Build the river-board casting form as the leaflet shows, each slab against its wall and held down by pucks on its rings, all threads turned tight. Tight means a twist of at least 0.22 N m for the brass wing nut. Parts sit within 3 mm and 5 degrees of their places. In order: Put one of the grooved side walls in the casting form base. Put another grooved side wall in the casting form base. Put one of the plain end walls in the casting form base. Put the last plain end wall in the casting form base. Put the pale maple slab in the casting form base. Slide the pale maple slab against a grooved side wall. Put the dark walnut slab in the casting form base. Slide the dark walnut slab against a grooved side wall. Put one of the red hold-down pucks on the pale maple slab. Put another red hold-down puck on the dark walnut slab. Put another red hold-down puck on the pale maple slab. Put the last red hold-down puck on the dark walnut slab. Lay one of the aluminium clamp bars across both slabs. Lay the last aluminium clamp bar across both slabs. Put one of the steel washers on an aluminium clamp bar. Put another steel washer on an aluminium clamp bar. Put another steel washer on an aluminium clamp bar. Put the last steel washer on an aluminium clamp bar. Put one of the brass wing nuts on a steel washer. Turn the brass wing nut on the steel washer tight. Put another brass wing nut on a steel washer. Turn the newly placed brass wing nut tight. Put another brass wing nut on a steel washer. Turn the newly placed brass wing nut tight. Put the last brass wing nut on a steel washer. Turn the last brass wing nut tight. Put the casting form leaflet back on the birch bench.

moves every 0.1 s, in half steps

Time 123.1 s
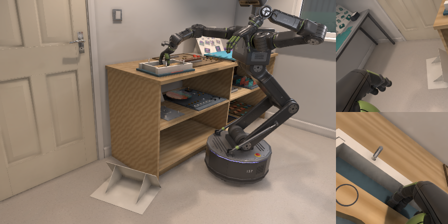C521 R496595733500600498437501578054t514512624i525581625m507582625r490540559l479538554e557536776 L596547606500600500599500512096t515512623i521394624m504394625r487393622l472396602e691522601

Ri499511500m499511500r500500503l500500503
Rt501494500i499504500m499504500r500500504
Rt500500501m499499500r500501503
Rt500503501r500501503l500500501
Rm500498500r500500502l500500501
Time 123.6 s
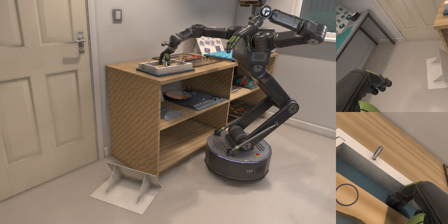C521 R497595733500600498437501578066t515506625i524587626m506587626r491541564l479538557e557536776 L596547606500600500599500512096t515512623i521394624m504394625r487393622l472396602e691522601

R502494502506498505500t500502500i500499500r499500502l500500501
R504490502515494512500
R504488500520492518500r500500501l500501501
R502488500522496520500
R500486502522500520500l500501501
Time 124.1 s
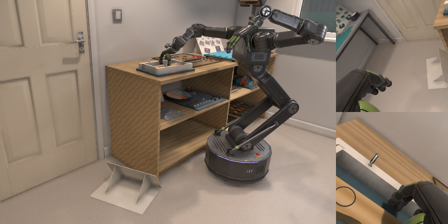C521 R496593733486598514435481574064t515507625i524586626m506587626r490540566l479539559e557535774 L596547606500600500599500512096t515512623i521394624m504394625r487393622l472396602e691522601

R500486504522500520500
R497488508522500519500
R495490511520500516500
R493492511517500514500
R490494515513500511500
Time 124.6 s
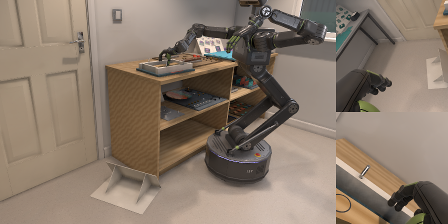C521 R494590736471591531440458568065t515507625i524586626m506587626r490540566l479539559e557535769 L596547606500600500599500513096t515512623i521394624m504394625r487393622l472396602e691522601

R488496519509500507500e501494492
R486496519
R486496519
R486498519
R488500517
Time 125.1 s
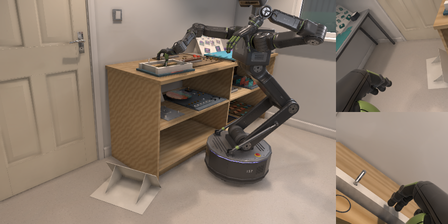C521 R490590740470589534441455567065t515507625i524586626m506587626r490540566l479539559e557534770 L596547606500600500599500513096t515512623i521394624m504394625r487393622l472396602e691522601

R493498513t501501499
R495498510
hold
Rt500502500
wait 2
R506492497t500500501i500502500m500502500
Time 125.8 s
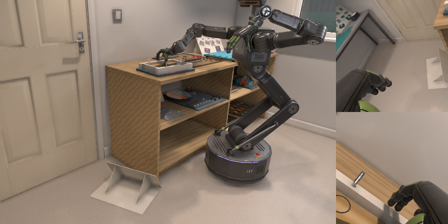C521 R489590741470589534441455567065t515506624i524586626m506587626r490540566l479539559e557534771 L596547606500600500599500512096t515512623i521394624m504394625r487393622l472396602e691522601

R511482491
R509454493
R504430500t500499500
R503426506498492500500
R507440509498484500500e508452535
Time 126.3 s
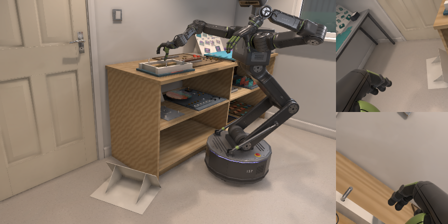C521 R491577740469589533439455566067t515506625i524588626m506588626r490540566l479539559e558527773 L596547606500600500599500512096t515512623i521394624m504394625r487393622l472396602e691522601

R510462515498476498500
R512484517498468498500
R514496520498464498500
R514498520498464498500
R514498520498462496500
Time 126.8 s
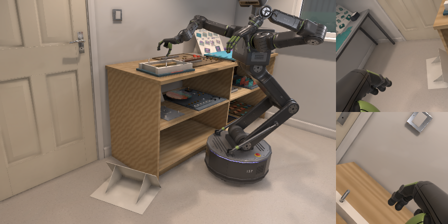C521 R493572744462590521422457545068t515506625i524588626m506588626r490540566l479539559e561520791 L596547606500600500599500512096t515512623i521394624m504394625r487393622l472396602e691522601

R514498522496462496500
R516500524496464496500e528490573
R516500524498464496500
R516498524498462496500
R516498524498462496500
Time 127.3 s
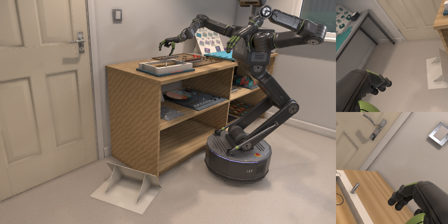C521 R497572749461592506409460515068t515506625i524588626m506588626r490540566l479539559e569519811 L596547606500600500599500512096t515512623i521394624m504394625r487393622l472396602e691522601

R515498526498464496500
R515500526498464496500
R515500528500464496500e544504557
R515500528500464496500e545504553
R515500528500464496500e545504549
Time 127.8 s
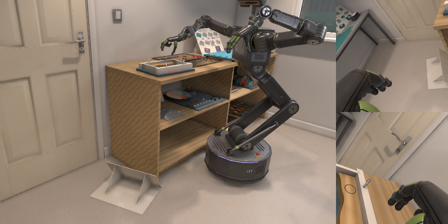C521 R502572755464593494408464483068t515506625i524588626m506588626r490540566l479539559e580521828 L596547606500600500599500513096t515512623i521394624m504394625r487393622l472396602e691522601

R517500530501462494500
R517502530501462494500
R517500530501464494500
R517500530503464494500e533514530
R519500530502462496500e529530529
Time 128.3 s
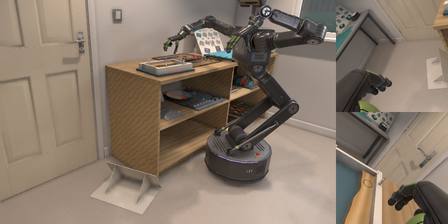C521 R507572763473595484418468452068t515506625i524588626m506588626r490540566l479539559e591522837 L596546606500600500599500513096t515512623i521394624m504394625r487393622l472396602e691522601

R521504532502462496500e525530525
R521502532502462496500
R521502532505462494500
R521502532505462494500
R523504533504462496500
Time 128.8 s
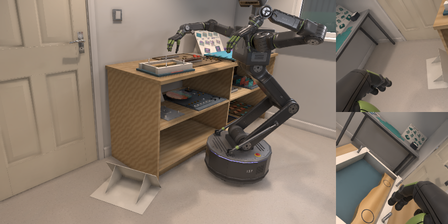C521 R512574772483596480438473426068t515506625i524588626m506588626r490540566l479539559e596530843 L596546606500600500599500512096t515512623i521394624m504394625r487393622l472396602e691522601

R524504535504462498500
R524502537504462496500
R524502537504462496500
R526504537506462497500
R526506539506462499500
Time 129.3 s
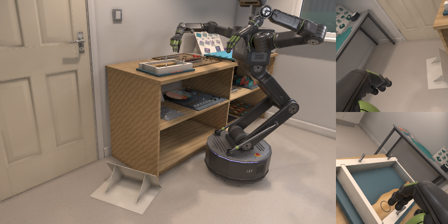C521 R520575782492598480468479408068t515506625i524588626m506588626r490540566l479539559e597534844 L596546606500600500599500512096t515512623i521394624m504394625r487393622l472396602e691522601

R526506541506462499500e492496495
R527506543506464497500
R529504543508464499500
R529506543508462499500
R529506545508462499500
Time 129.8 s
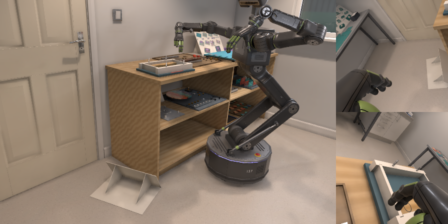C521 R528577794499599485502485401068t515506625i524588626m506588626r490540566l479539559e596534843 L596546606500600500599500513096t515512623i521394624m504394625r487393622l472396602e691522601

R531508546508464501500
R533510548508464501500
R533510548508464501500
R533508548508464501500
R535510550508464501500e506492503
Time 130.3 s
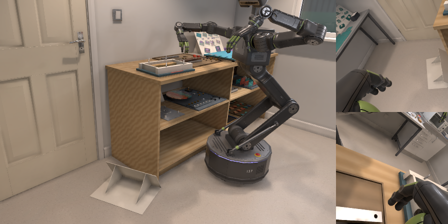C521 R537579807502600492536492407068t515506625i524588626m506588626r490540566l479539559e596534843 L596546606500600500599500512096t515512623i521394624m504394625r487393622l472396602e691522601

R537510552508464503500e508488505
R537510552508464503500
R535510548508464503500
R531510546506466503500
R526514537504474502500
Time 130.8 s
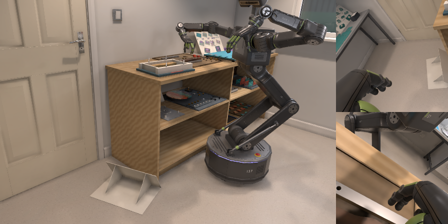C521 R547582821500600499565499424068t515506625i524588626m506588626r490540566l479539559e600534845 L596546607500600500599500512096t515512623i521394624m504394625r487393622l472396602e691522601

R519518526504482502500
R511518513504490500500
R502518504502496500500
R498512500
hold
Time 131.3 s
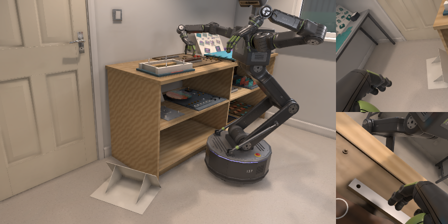C521 R550587825499600501572501431068t515506625i524588626m506588626r490540566l479539559e602535846 L596546607500600500599500512096t515512623i521394624m504394625r487393622l472396602e691522601

hold
R500498500
hold
hold
R498500498
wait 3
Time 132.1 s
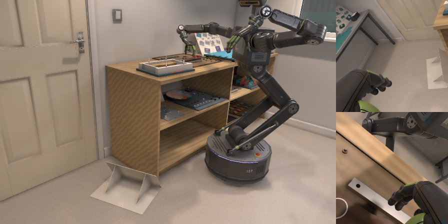C521 R550587825499600501572501430068t515506625i524588626m506588626r490540566l479539559e602535846 L596546607500600500599500512096t515512623i521394624m504394625r487393622l472396602e691522601

R496518500
R494536501500500498500
R494540501
R496534502
R500530500
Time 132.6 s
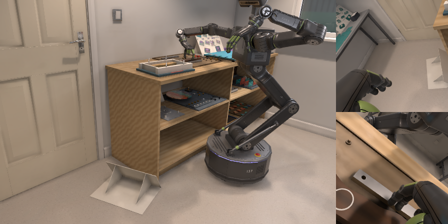C521 R549595825500600501572501430068t515506625i524588626m506588626r490540566l479539559e600537845 L596546607500600500599500512096t515512623i521394624m504394625r487393622l472396602e691522601

R500524500
R498516502
R496508504
hold
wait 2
Rt500504500i500496500m500495500
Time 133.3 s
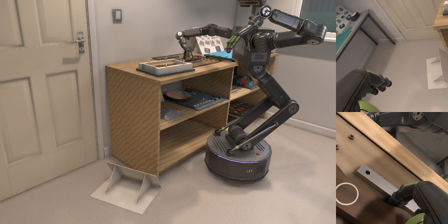C521 R548600826500600501572501431068t515506625i524588626m506588626r490540566l479539559e599538845 L596546607500600500599500512096t515512623i521394624m504394625r487393622l472396602e691522601

hold
Rt500505500i500496500m500495500
Rt500504500i500495500m500501500
Rt500504500
Rt500504500i500495500
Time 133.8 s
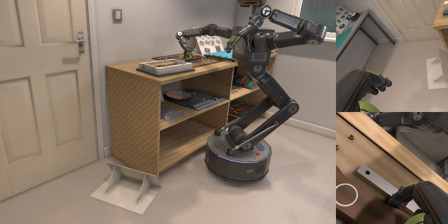C521 R548600826500600501572501431057t515512625i524581626m506586626r490540566l479539559e599538845 L596546607500600500599500512096t515512623i521394624m504394625r487393622l472396602e691522601

Rt500504500i500495500
Rt500504500i500500499
Rt499504500i500501500
Rt499499500i500499500
Rt501515497i499490499m500492498r500500499l500500499
Rt502532492i498482497m500483497r500500497l501500497
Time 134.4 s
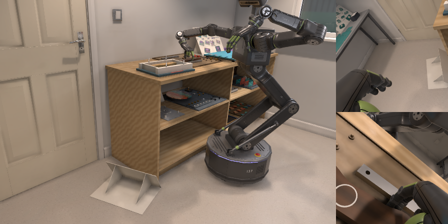C521 R548600826500600501572501430049t515517624i524579625m506583625r490540565l478539559e599538845 L596546607500600500599500512096t515512623i521394624m504394625r487393622l472396602e691522601

Rt504543485i498476495m499478495
Rr500500497
Rt505543484i498474494m499479495r500500497l501500498
Rl500500498
Rt505543483r500500497l500500498
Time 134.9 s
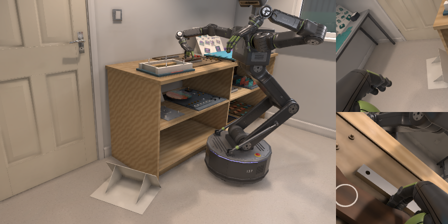C521 R548600826500600501572501431046t515518624i524578625m506582625r491540561l479539555e599538845 L596546607500600500599500512096t515512623i521394624m504394625r487393622l472396602e691522601

Rr500500497l500500498
hold
Rl501499500
hold
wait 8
R500480500
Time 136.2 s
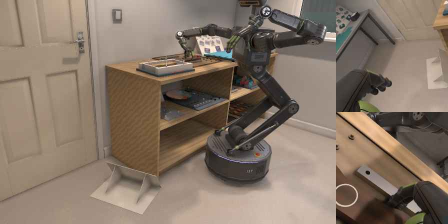C521 R548599826500600501572501431046t515519624i524578625m506582625r491540559l479538554e599538845 L596546607500600500599500512096t515512623i521394624m504394625r487393622l472396602e691522601

R498462498500502500500
R497452492500508500500
R496450485500516500500e508486503
R492462477500526500500e508484503
R489478471500532500500
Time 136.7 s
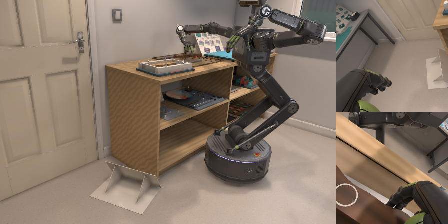C521 R547589822500600501561501420046t515519624i524578625m506582625r491540559l479538554e601535846 L596546607500600500599500512096t515512623i521394624m504394625r487393622l472396602e691522601

R488486466500536500500
R488488466500538500500
R488488464498538500500
R488488464498536502500
R486486466500536502500
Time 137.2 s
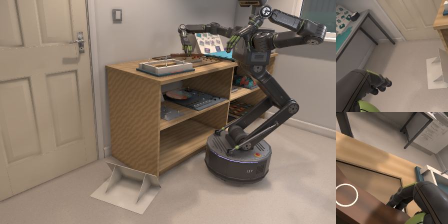C521 R544586814500600500533500405046t515519624i524578625m506582625r491540559l479538554e604536848 L596546607500600500599500512096t515512623i521394624m504394625r487393622l472396602e691522601

R486486466500536500500
R486488464500536500500
R486490464500538500500
R486490464500538500500
R486490464500536502500
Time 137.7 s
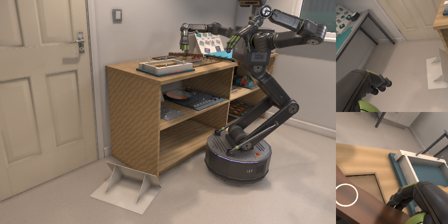C521 R539583803500600500494500400046t515519624i524578625m506582625r491540559l479538554e607536849 L596546607500600500599500512096t515512623i521394624m504394625r487393622l472396602e691522601

R484490464500536502500
R484490464498538500500
R484490464498538500500
R484490462500536500500
R482490462500536502500
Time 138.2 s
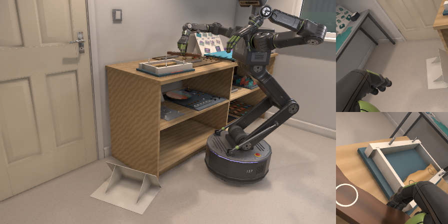C521 R535581793500600500460500408046t515519624i524578625m506582625r491540559l479538554e608536849 L596546607500600500599500512096t515512623i521394624m504394625r487393622l472396602e691522601

R482490462500538502500e496490498
R482492462500538500500e490484495
R482492462500536500500
R482492462500536500500
R482492462500538500500
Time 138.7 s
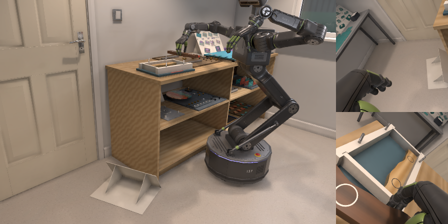C521 R530579782500600500431500428046t515519624i524578625m506582625r491540559l479538554e605533848 L596546606500600500599500512096t515512623i521394624m504394625r487393622l472396602e691522601

R482492462500538500500
R482492460500538500500
R482494460500538500500
R480496460500538502500
R480496460498536502500
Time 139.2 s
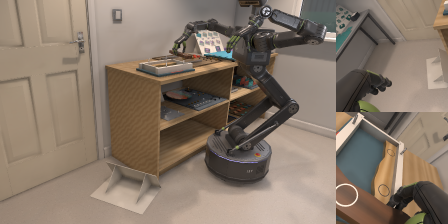C521 R525578772499600500412499453046t515519624i524578625m506582625r491540559l479538554e596528842 L596546606500600500599500512096t515512623i521394624m504394625r487393622l472396602e691522601

R480494460498536500500
R480494460500538498500e452468459
R480494458500538500500
R480494458500538500500
R480496458500538500500
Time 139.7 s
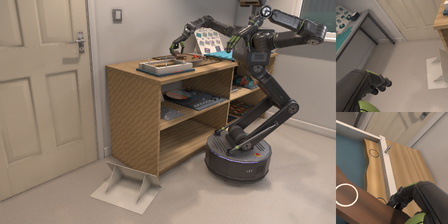C521 R519577759500600499401500490046t515519624i524578625m506582625r491540559l479538554e583521831 L596547606500600500599500512096t515512623i521394624m504394625r487393622l472396602e691522601

R478496457500536500500
R478498457500536500500
R478498457500538500500
R481496456500538502500e460480427
R481496456500536502500e464480424
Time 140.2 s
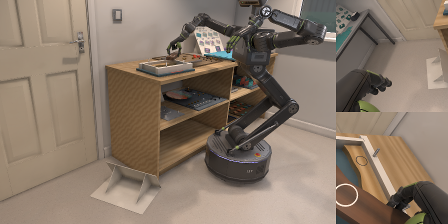C521 R514577747499600499403499525046t515519624i524578625m506582625r491540559l479538554e571516813 L596547606500600500599500512096t515512623i521394624m504394625r487393622l472396602e691522601

R479498455500536500500
R479500455500536500500
R479498453500536500500
R479498453500536500500
R479500455500536500500
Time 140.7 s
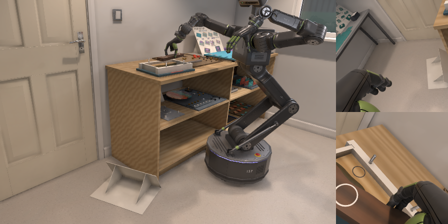C521 R508578733500600499418500557046t515519624i524578625m506582625r491540559l479538554e562516791 L596547606500600500599500513096t515512623i521394624m504394625r487393622l472396602e691522601

R481500456500536502500
R482502460500532502500
R487510468500524500500
R492518481500516500500
R497520492
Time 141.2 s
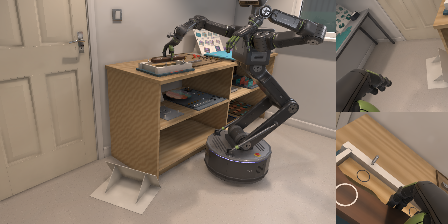C521 R504581724500600499433500574046t515519624i524578625m506582625r491540559l479538554e559520773 L596547606500600500599500513096t515512623i521394624m504394625r487393622l472396602e691522601

R500518500500502502500
hold
R502500502
hold
hold
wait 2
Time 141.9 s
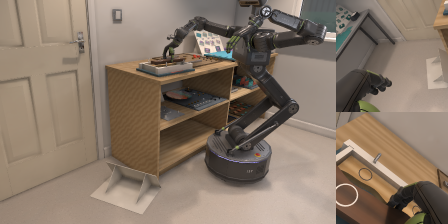C521 R503583724499600499433500574046t515519624i524578625m506582625r491540559l479538554e559522772 L596547606500600500599500512096t515512623i521394624m504394625r487393622l472396602e691522601

R502496504e502492498
hold
hold
hold
R504502502498500498500
R506508501498498498500
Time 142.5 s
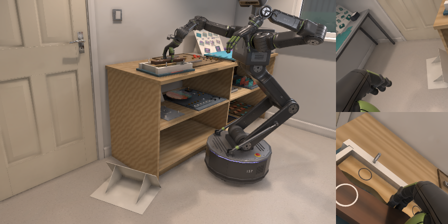C521 R504584725499600499433501574046t515519624i524578625m506582625r491540559l479538554e559521772 L596547606500600500599500512096t515512623i521394624m504394625r487393622l472396602e691522601

R504508500
R502502502
R502500502
R502498502
hold
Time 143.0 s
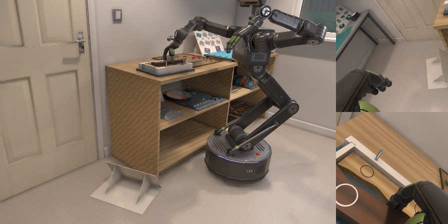C521 R504585724500600499433501574046t515519624i524578625m506582625r491540559l479538554e559522772 L596547606500600500599500512096t515512623i521394624m504394625r487393622l472396602e691522601

hold
R502498502
R500500502500498502500
R500504502
R502506502
R502506502
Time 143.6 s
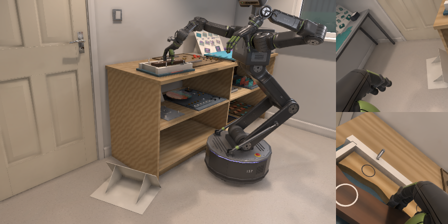C521 R504587724499600499432500573046t515519624i524578625m506582625r491540559l479538554e559523772 L596547606500600500599500512096t515512623i521394624m504394625r487393622l472396602e691522601

R502504502
hold
hold
hold
R500514502
R500530502500502500500
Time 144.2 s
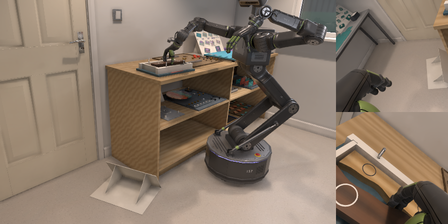C521 R504589724499600498432500573046t515519624i524578625m506582625r491540559l479538554e558524772 L596547606500600500599500512096t515512623i521394624m504394625r487393622l472396602e691522601

R502532502
R502524502
R502516502
R502510502
R502504500
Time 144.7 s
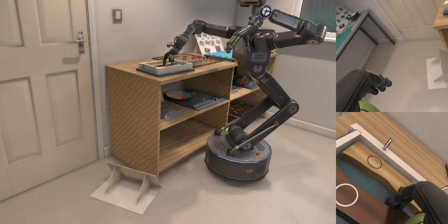C521 R504596724499600499433500574046t515519624i524578625m506582625r491540559l479538554e558528772 L596547606500600500599500512096t515512623i521394624m504394625r487393622l472396602e691522601

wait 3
R502500502t502523494i499487498m500489498
Rt500499500i500499500m500499500
Rt500498500i500502500m500502500
Rt500497500i500504500m500504500
Rt500488499i500510500m500511500r500500502l500500501
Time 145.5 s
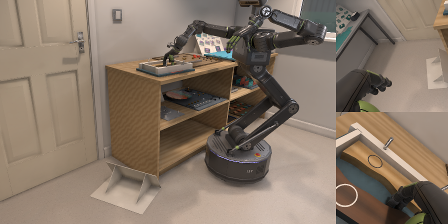C521 R504596724499600499433500574052t515515624i524580626m506584625r491540559l479538554e558528772 L596547606500600500599500512096t515512623i521394624m504394625r487393622l472396602e691522601

Rt500487500i499510500m500511500l500500502
Rt500492500i499504500m500504500r499501504l500501504
Rt500498500m500496500r499500504
Rm500495500r500500504l500500503
Rm500495500r500500502
